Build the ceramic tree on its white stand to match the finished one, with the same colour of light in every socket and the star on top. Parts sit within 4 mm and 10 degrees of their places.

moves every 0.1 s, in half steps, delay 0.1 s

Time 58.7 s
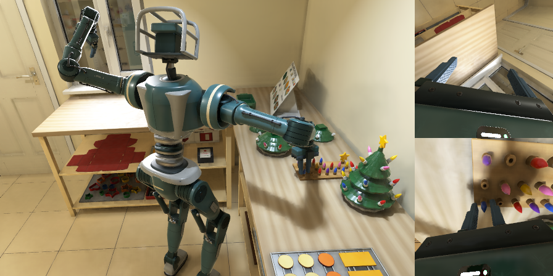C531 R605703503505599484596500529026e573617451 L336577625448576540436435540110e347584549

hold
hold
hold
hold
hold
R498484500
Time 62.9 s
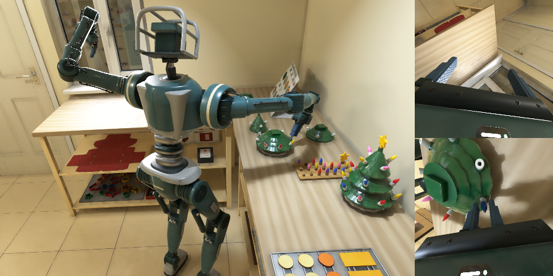C531 R609692570463592487575538554022e588621519 L336577625448576540436435540110e347584549

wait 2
R508486501
R516470499500498500500
R524456486499496496500
R528454466500494490504
R519476436498488480500e515464424 Le502500500
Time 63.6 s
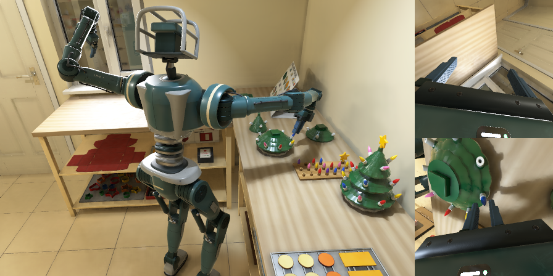C531 R612686569464592486574537555022e588619518 L336577625448576540436435540110e347584549

R506504411497484474500
R498518399497482472500
R500518398497482470500
R498518399497482470500
R498518399497480470500
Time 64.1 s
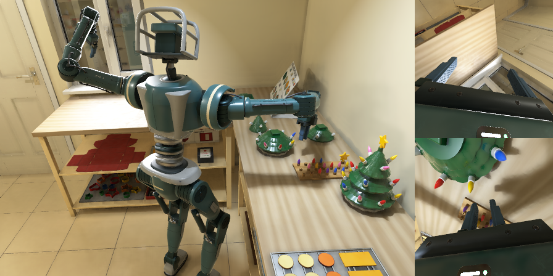C531 R615686546489598481573521565026e590613491 L336577625448576540436435540110e347584548

R496516399499480470500
R496516401499482470500
R498516411497484472500
R498516423496486476500
R497520452498490486500
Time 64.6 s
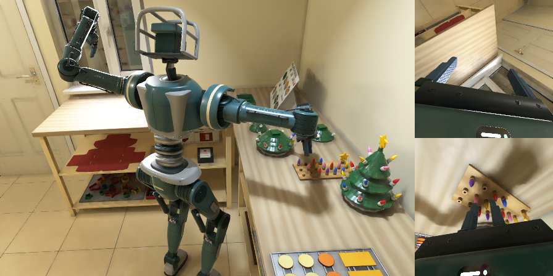C531 R614691519520596480564502577026e581616463 L336577625448576540436435540110e347584548

R498522478499496494500
R499516496
R500506500
hold
hold
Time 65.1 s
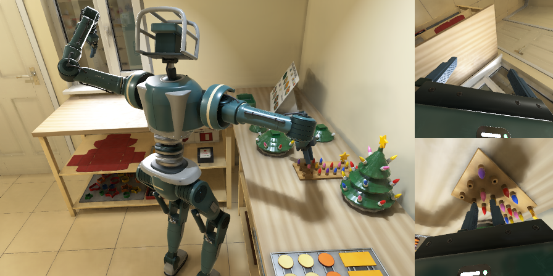C531 R614695513527594480560499580026e578617457 L336577625448576540436435540110e347584548

R502516502
R503532504
R502536502
R502528500
R500518498
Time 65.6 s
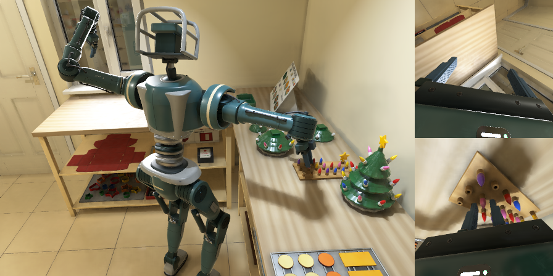C531 R614701513527594480561499580026e579617459 L336577625448576540436435540110e347584548

R500510498
R500504500
hold
R500500500500500500482
hold
hold
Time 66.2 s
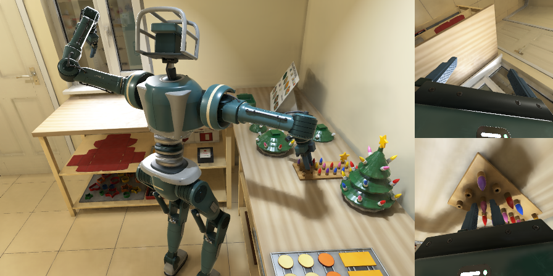C531 R614703513527594480561499580026e580617460 L336577625448576540436435540110e347584548

hold
hold
hold
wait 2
R500484500
R502466502
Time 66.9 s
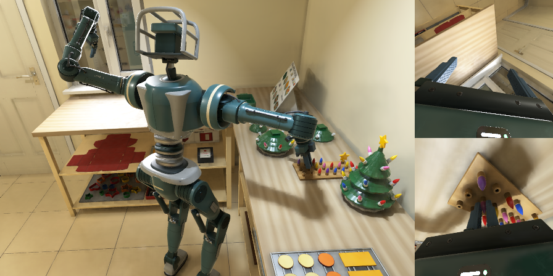C531 R614702513527594480561499580011e580617460 L336577625448576540436435540110e347584548

R506448513498496502500
R516440530497492505500
R529456560494484511500
R542476586493478516500e547486591
R540486600491474518500e547480612 Le500498498
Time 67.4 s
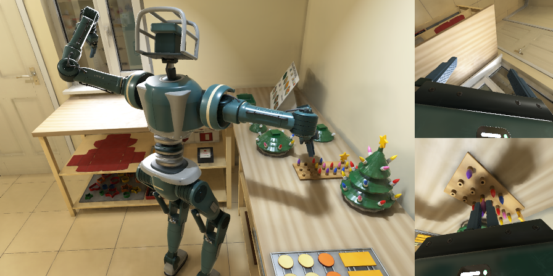C531 R619690522523595480553505585011e581616464 L336577625448576540435435540110e347584548

R533486604491474518500e538482619
R520484608491474516500e528488623
R508486610491474516500e516488621
R494488613491474516500
R485488610491474516500
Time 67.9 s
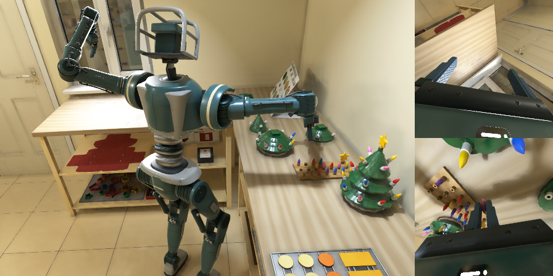C531 R625686551513596475530520593011e590612495 L336577625448576540436435540110e347584548

R472486607491474518500
R462484602491474518500
R449488599491474518500
R442490594493474516500
R441494580492476514500
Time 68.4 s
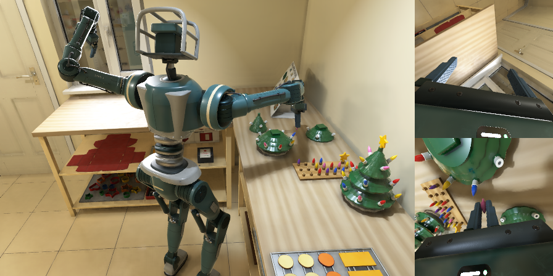C531 R615683579503595469502531595011e586613527 L336577625448576540436435540110e347584548

R445498565494480513500
R460510536496488509500
R477516510
R491512497500498500500
hold
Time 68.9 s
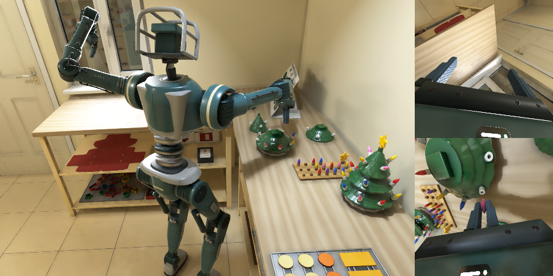C531 R604684590500594465488535593011e579616541 L336577625448576540436435540110e347584548

hold
hold
R497512494
R494522489502502502500
R494524487
R494518491
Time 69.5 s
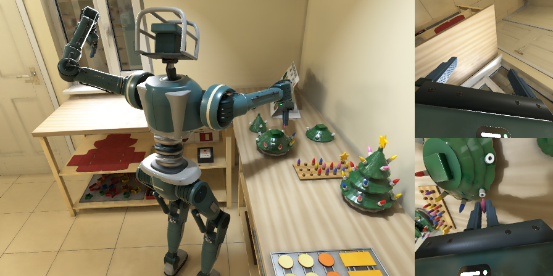C531 R603687589500594466487534593011e580617539 L336577625448576540436435540110e347584548

R495514493
R495514493
R495514493
R497512494
hold
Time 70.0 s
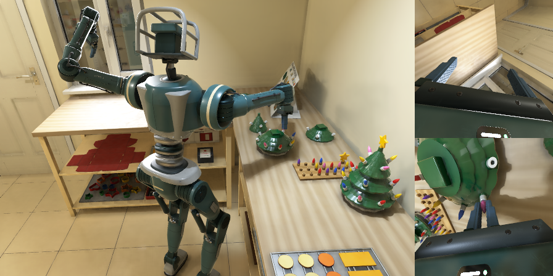C531 R602691587500594466488534593011e581618537 L336577625448576540436435540110e347584548

hold
R500502500
hold
R500502500500500500511
hold
hold
